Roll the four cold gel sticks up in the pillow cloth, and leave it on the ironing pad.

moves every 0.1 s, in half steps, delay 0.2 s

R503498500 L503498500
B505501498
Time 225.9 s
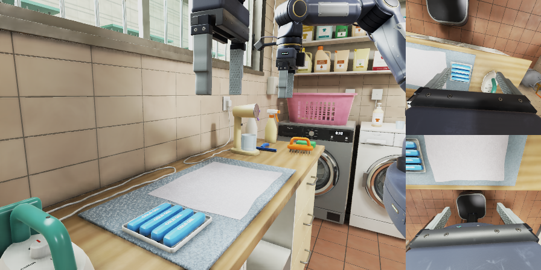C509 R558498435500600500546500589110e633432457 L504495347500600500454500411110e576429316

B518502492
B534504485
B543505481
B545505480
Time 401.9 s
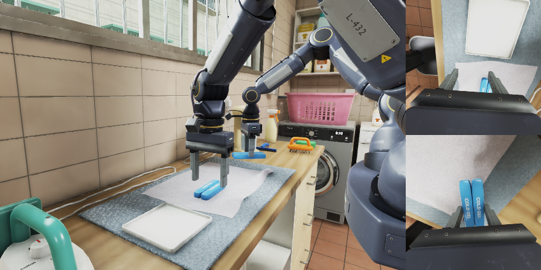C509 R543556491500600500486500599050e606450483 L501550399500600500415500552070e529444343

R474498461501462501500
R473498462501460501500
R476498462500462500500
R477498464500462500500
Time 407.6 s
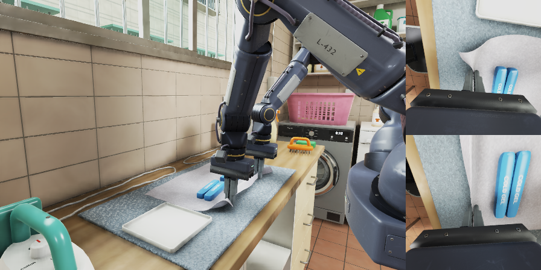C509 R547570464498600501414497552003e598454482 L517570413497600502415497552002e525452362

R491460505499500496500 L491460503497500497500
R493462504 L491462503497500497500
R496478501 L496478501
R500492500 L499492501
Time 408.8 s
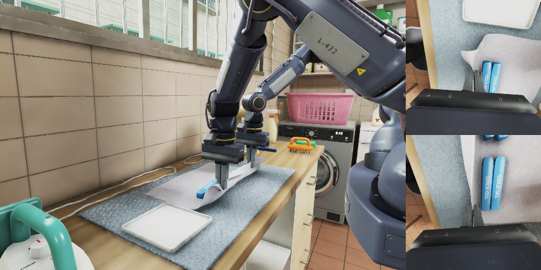C509 R540561469500600500414500552003e600452482 L510561417500600500415500552003e525451359

R470510518 L470510518
R474514516 L473516515
R476514515500500500527 L474516513500498500528
R486510508 L484510507
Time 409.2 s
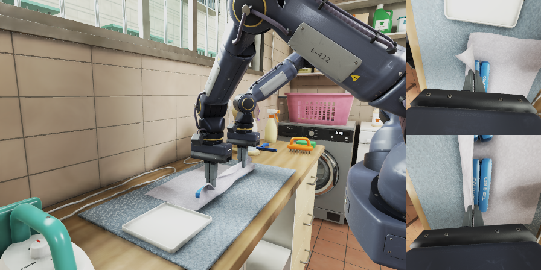C509 R533563473500600500414500551003e596457483 L503562422500600500415500552003e522455362

L496502501501500501500
L501498499
R501498499
hold
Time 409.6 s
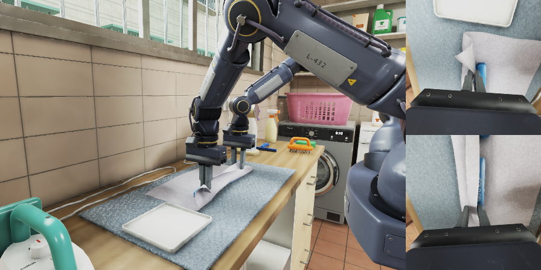C509 R531564475500600500414500552028e594460483 L500564423500600500415500552012e520458364

R499498501 L500500500
R490498507 L491500505
R480500511 L478500512
R474500513e486524505 L474498516
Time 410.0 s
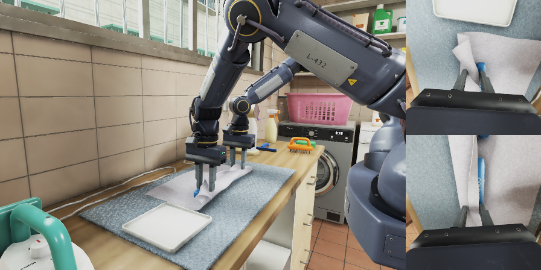C509 R530564475500600500414500551030e594460483 L499564423500600500415500552031e521458364

R473496515e486524505 L473494515
R476490515 L476490515
R476486515 L476486515
R474486513 L476488515
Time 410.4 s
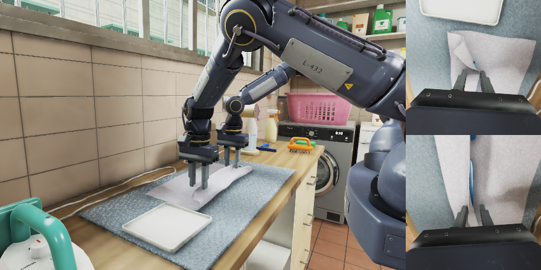C509 R525564478500600500414500552030e591464484 L494564427500600500415500552030e519462366

R473492515 L473492515
R471500516 L470500518
R468504519500500500510 L467504520500500500510
R461504520 L462502524
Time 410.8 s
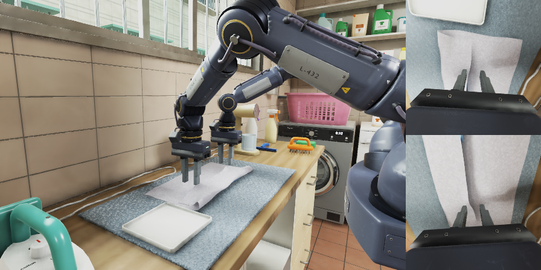C509 R519562482500600500414500551030e589467484 L488562430500600500415500552030e518465368

R454498521501502501527 L458498528500500500526
R450490520 L457492533
R446486521500500500521 L455486537501500501521
R446484521 L455484537
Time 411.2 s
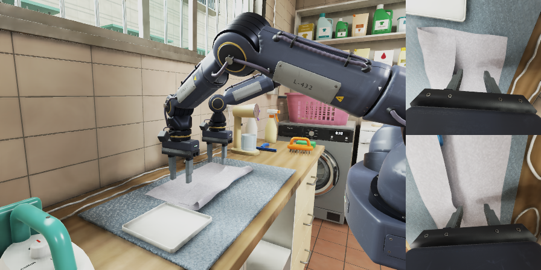C509 R510563486500600500415500552056e583473482 L479562436501600500415501552056e517472373

R453486520 L458488531
R474492511 L475492518
R493496501501500501500
hold
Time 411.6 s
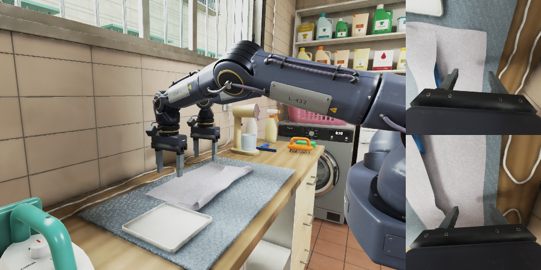C509 R499560491500600499414501552071e575483477 L470560444500600500415500552070e517482383

hold
hold
hold
R504522499499500499500 L500522500499500499500
R504544499499500496500 L500542500497500497500
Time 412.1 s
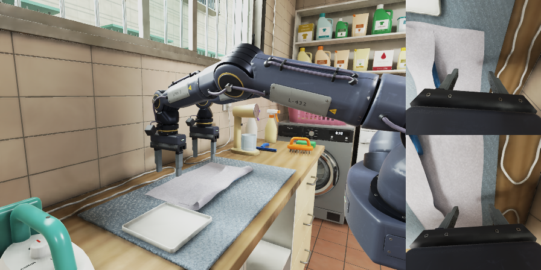C509 R498560491500600500414500552071e574483476 L470560444500600500415500552070e518483384

R503548500 L500548500497500497500
R501532499499500499500 L500532500499500499500
R503522497 L501522499
R503518497500500500488 L503518497500500500488
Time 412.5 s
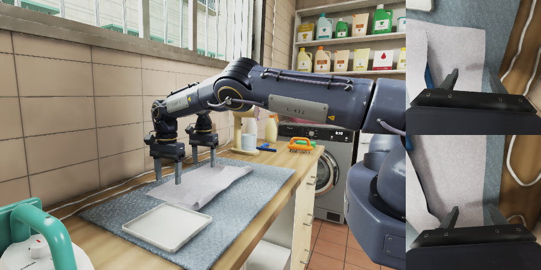C509 R499568491502600499414502552071e572489475 L469568445502600499415502552070e518490386

R503510497 L503510497
R506504497500500500477 L506504497500500500477
hold
R507504496500500500486 L507504496499500499479
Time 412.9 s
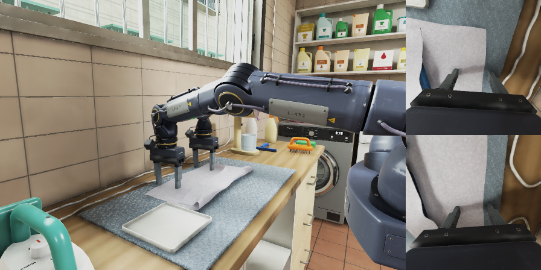C509 R498570491502600499414502552057e572491475 L469570445502600499415502552064e518493387

L507504496
R503504497500500500490 L506504497500500500490
R504504496500500500490 L506504497501500499490
R503504497500500500490 L503504497501500501490
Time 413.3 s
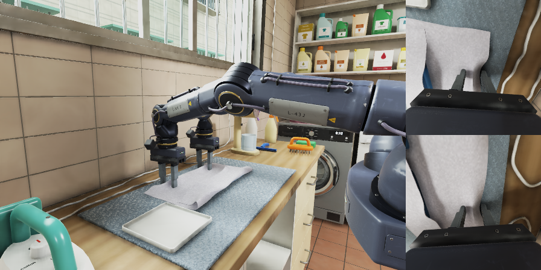C509 R499570491502600499415503552029e572490476 L470570444502600498415503552029e518493387

R503504497500500500490 L503504497501500501490
R501504499501500501492 L503504497501500501492
R503504497501500501492 L503504497500500500492
R501504499501500501495
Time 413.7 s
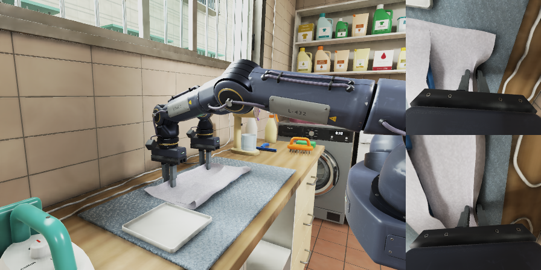C509 R500570490502600498415503552010e572490476 L471570444503600499415503552009e518491386

R503504500 L503504497500500500495
R503504500
R504502499500500500500 L503502497
R506500497 L504500496
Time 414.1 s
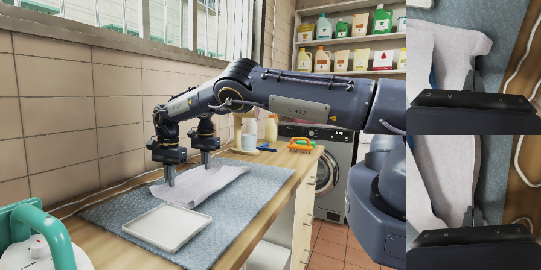C509 R500570490502600499414502552003e573489477 L471570444503600499415503552003e517491386

R509488495 L509488495501500501500
R513474493501500501500 L513474490
R513462493503500503500 L514462492503500503500
R513460493 L514460492
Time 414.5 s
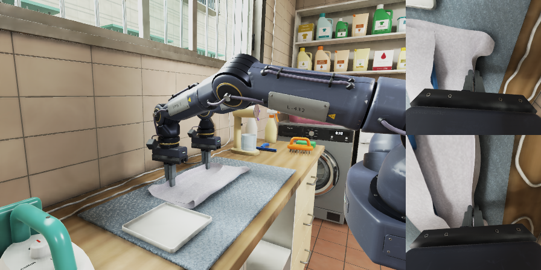C509 R501569489502600499414502552003e574487477 L472569443502600499415502552003e517488385

R512462492501500501500 L513462493500500503500
R510468493 L511468495
R507480496 L507480496501500501500
R504492496 L503492497
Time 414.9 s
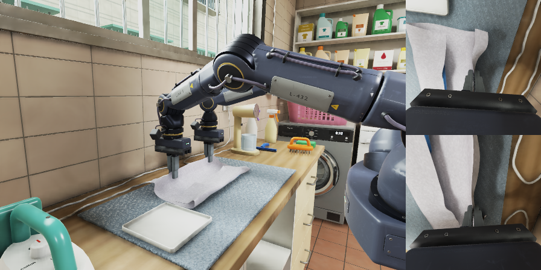C509 R503561488501600500414500552003e577479478 L474561442500600500415500552003e517480381

hold
hold
hold
R522486488e518484513 L522486488e499482482
R542474477 L542474477e502456465
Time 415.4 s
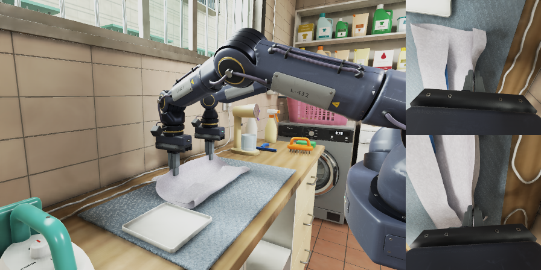C509 R504560488501600500414501552003e578477478 L475560441500600500415500552003e517477379

R552468470 L553466469e507446461
R553472469499500501500 L555472468
R555482468 L553482466
R555492468 L555492468
